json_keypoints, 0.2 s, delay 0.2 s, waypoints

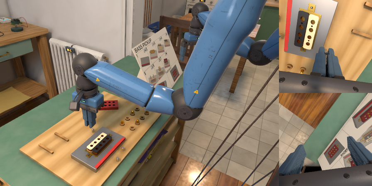R 552 -4 188, 0 0 -100, 0 100 0, 94. L 286 536 95, 0 0 -100, 66 75 0, 8. Base. Camera -307 569 598, 79 -28 -54, -31 -95 5
{"right": {"points": [552.5, -3.7, 308.0, 552.5, -60.8, 188.0, 552.5, 53.2, 188.0]}, "left": {"points": [285.4, 535.5, 215.4, 294.9, 546.5, 95.5, 276.4, 525.7, 95.3]}, "base": [0.0, 0.0, 0.000]}

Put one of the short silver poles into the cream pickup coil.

{"right": {"points": [552.9, -3.6, 308.3, 552.9, -60.7, 188.3, 552.9, 53.3, 188.3]}, "left": {"points": [259.5, 504.2, 204.7, 266.5, 510.5, 84.7, 251.5, 497.4, 84.8]}, "base": [0.0, -0.1, -0.001]}
